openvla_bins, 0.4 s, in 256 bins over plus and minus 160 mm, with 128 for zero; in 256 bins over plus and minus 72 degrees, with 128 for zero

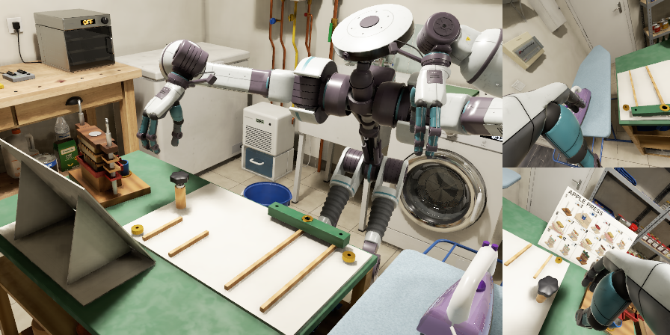R -248 -69 1280, -3 89 45, -73 29 -62, 47, tips 21 24 153, 33 92 155, 9 91 154. L 401 -72 1074, -3 90 44, 18 -43 88, 119, tips 21 14 152, 30 -130 154, 6 -130 154. Camera 684, 3 -90 -44

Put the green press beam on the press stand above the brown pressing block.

192 157 102 128 125 127 86 128 130 128 128 127 128 128 128 128 128 128 128 128 128 128 255 128 128 128 128 128 128 128 128 128
